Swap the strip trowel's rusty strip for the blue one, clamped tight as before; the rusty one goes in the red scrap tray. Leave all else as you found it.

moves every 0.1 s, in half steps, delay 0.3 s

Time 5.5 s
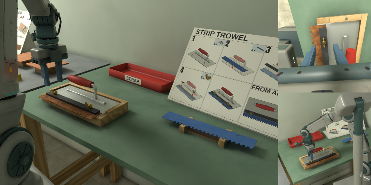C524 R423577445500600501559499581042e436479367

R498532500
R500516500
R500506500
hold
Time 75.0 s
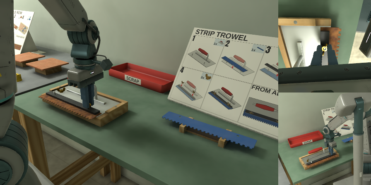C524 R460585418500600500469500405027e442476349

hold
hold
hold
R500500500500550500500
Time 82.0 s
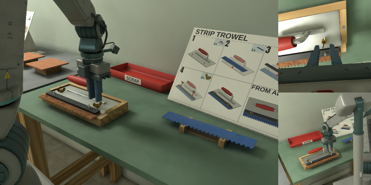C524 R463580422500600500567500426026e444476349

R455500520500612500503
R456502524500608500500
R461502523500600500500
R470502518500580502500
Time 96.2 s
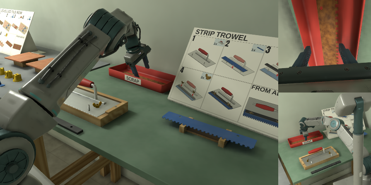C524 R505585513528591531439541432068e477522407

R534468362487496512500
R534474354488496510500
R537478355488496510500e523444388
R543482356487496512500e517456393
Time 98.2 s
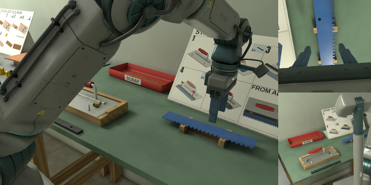C524 R557581393500600500443500418068e497499334

R502500500
hold
R498512502
R493532505500502500500
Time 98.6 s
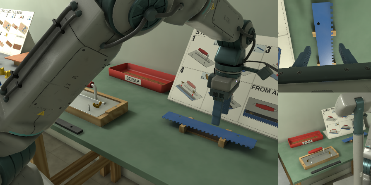C524 R558581393500600500443500418068e496499334

R493548505
R493556503500502500500
R496548499
R496530499
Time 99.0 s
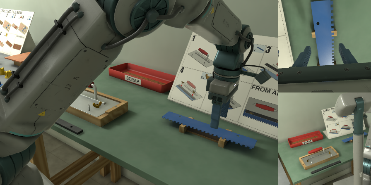C524 R557586394500600499442499418068e498500335

R498512500
hold
hold
R500500500500500500472
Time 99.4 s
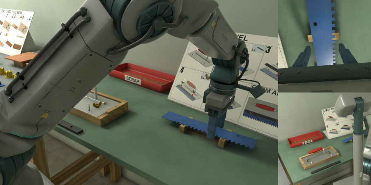C524 R556593394500600500442500419068e499502335

hold
hold
hold
hold
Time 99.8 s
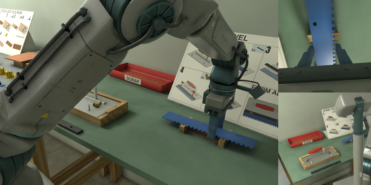C524 R556594394500600500442500419050e499502335

hold
R500482500
R500464500
R500454500
R500458500
R500474500
hold
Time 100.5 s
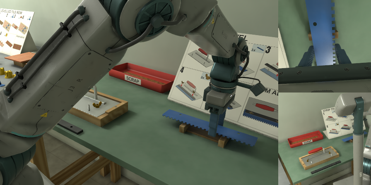C524 R556589393500600500442500419050e497500335

hold
hold
hold
Re488488520
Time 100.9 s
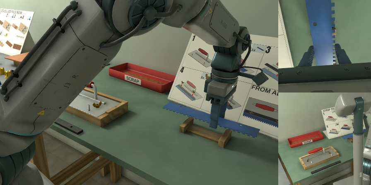C524 R556585393500600500442500419050e496499335

Re476480536
Re473478542
Re476482540
Re476484538
Re478486538
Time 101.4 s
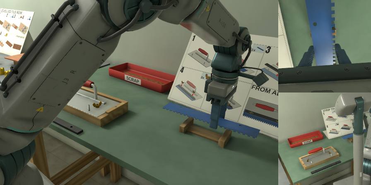C524 R556585394500600500442500419050e493496340

Re478488538
Re478490536
R492494500e478490530
R473486505e469482514
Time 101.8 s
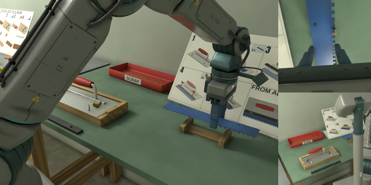C524 R556585393500600500442500419050e488493348

R445476507
R413464515
R388458518
R373456521
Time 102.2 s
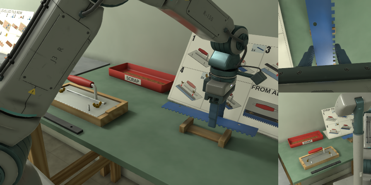C524 R552583394500600500442500419050e482489352

R371458521
R371458523
R371460525
R371462525500502502500
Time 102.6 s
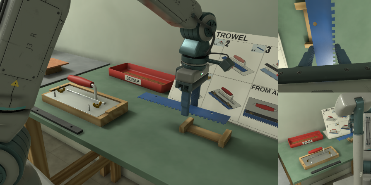C524 R530575398501600500442500419050e462480349

R371468525
R370474529
R367482530
R365492530
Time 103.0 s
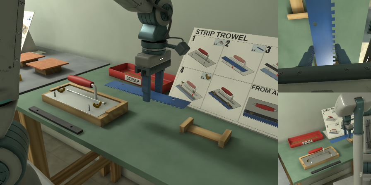C524 R503567403501600500441500419050e443475345

R362500527
R364504528
R366504526
R369502524
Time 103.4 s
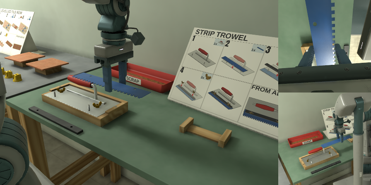C524 R476565408501600500441500419050e428474340

R383500521
R413498517
R446498514
R474498507
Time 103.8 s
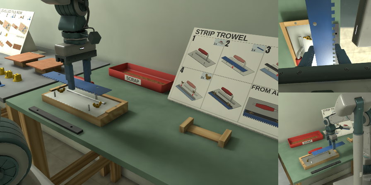C524 R449566413501600499441500419050e422475336

hold
hold
hold
R508518512
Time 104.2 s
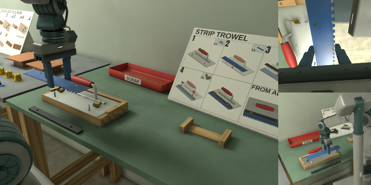C524 R439566415500600499441500419050e421475336

R518542524
R525570536
R527582540
R522572531502498500500
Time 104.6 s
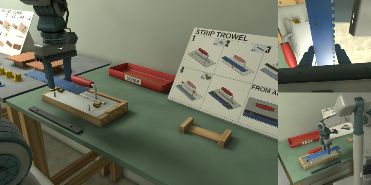C524 R441570418500600499441499419050e426475339

R514552519
R505534505
R500524500
R500518500502500498500
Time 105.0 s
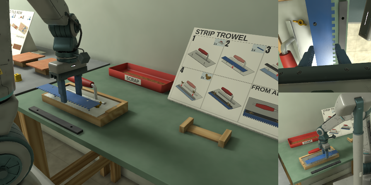C524 R446584424500600499442499419050e440476351

R500516500505500495500
R500512502507500493500
R502506502509500494500
R502504500509500494500
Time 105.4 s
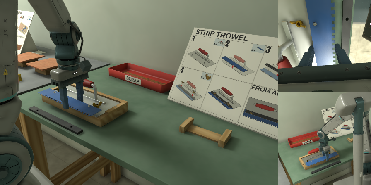C524 R446589424501600501442502419050e442476353

R502504500509500494500
R500504500511500494500
R500504500509500494500
hold
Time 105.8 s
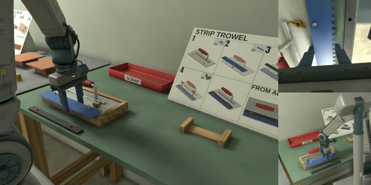C524 R446590424506600508442510419050e439476352

R500500500502500498500
hold
hold
R500500500500500500514
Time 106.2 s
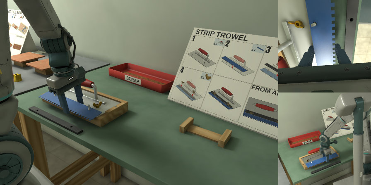C524 R446591424509599512442515420050e438475350

R500500500500500500510
hold
hold
hold
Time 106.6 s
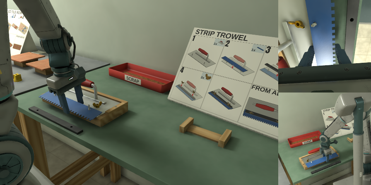C524 R446591424509599513442516420060e437475350

hold
R498488500493500505500
R497474495488500508493
R491462486484500511500
R483458474483500513485
R474470458488500510500
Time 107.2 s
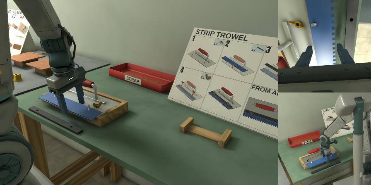C524 R446589424507599510442512419056e438475350

R468488447493500505492
R470500447
R479502461e455502469
R490502480
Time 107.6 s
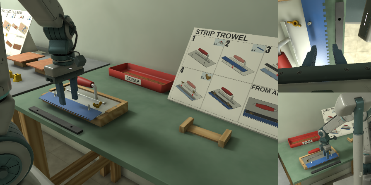C524 R442582418500600500442500419030e431475344

hold
hold
hold
R498514502500502500503
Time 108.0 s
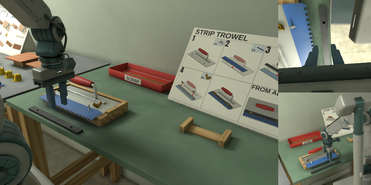C524 R438583411500600500442500419030e424475339

R495530503
R493546503500500500496
R493552503
R498548502
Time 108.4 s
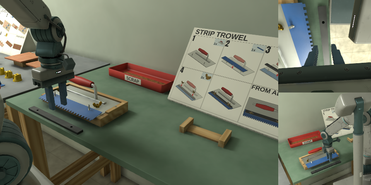C524 R437584411500600499441500419033e427475341

R500540500
R500524498
R500514498
R500506500
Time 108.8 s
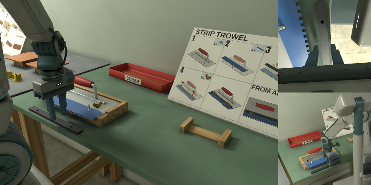C524 R437594412500600499441499419029e436475349

hold
hold
R500498500500500500482
hold
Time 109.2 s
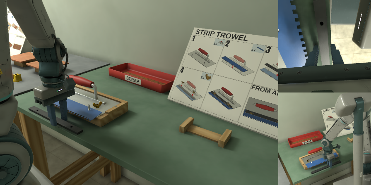C524 R437597411500600499441500419029e438476350

hold
hold
hold
hold
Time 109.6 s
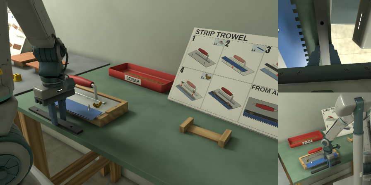C524 R437597412500600499441500419021e438476350

R502478498
R502454498
R502432500
R504426509
R520442531
R535468550
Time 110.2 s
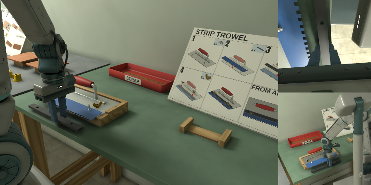C524 R437591411500600499441500419021e430475344

R540490553
R532496541
R518498522
hold
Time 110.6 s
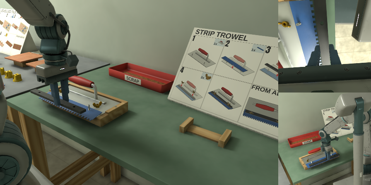C524 R442581418500600499441499419021e434475346

hold
hold
R500498500
R502498502
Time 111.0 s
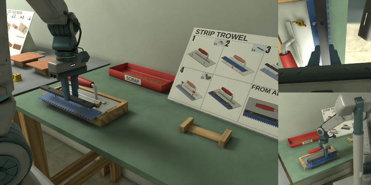C524 R445581422500600499441499419021e437475349

R511502518
R518508532
R517516528
R508520512
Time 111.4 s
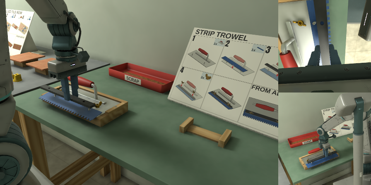C524 R446581424500600499441500419021e439476350

R500522502
R498522500
R500526500
R498524500
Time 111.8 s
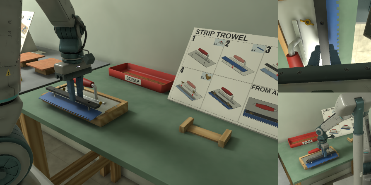C524 R448584427500600500441499419021e444477355

R498520500
hold
hold
R498514500
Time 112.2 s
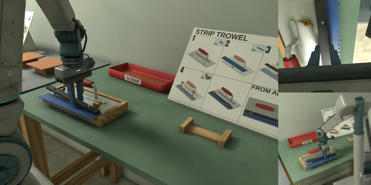C524 R448587427500600500441500419021e446477356

R498506500
R498500502
R500496500
R498496500500498500500
R498494500
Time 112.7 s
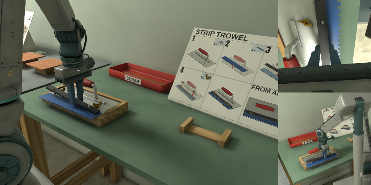C524 R448587427500600499441500419021e445477355

R498496500
hold
hold
R500500500
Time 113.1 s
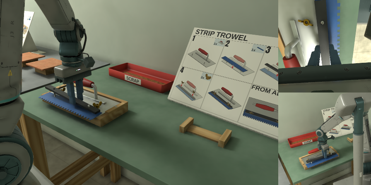C524 R448586427501600499442500419021e445477355

R500502500
R502504500500500498500
R502506500498498498500
R500506500496500497500
R500506500497500495500
